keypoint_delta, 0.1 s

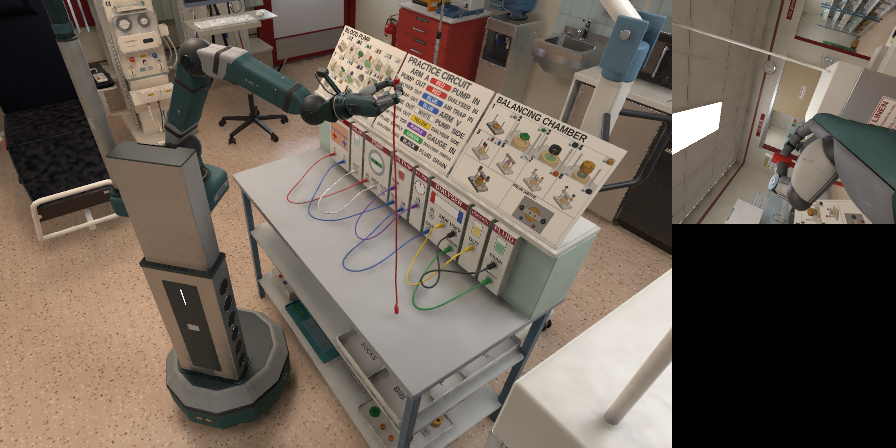R 150 401 986, 87 -44 22, 28 8 -96, 2, tips 18 35 106, 19 57 109, 7 46 62. Base. Camera 1978, 0 64 77, 100 0 0

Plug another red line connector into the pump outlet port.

R489539527498500503497499512t501513493i501487492m500500501
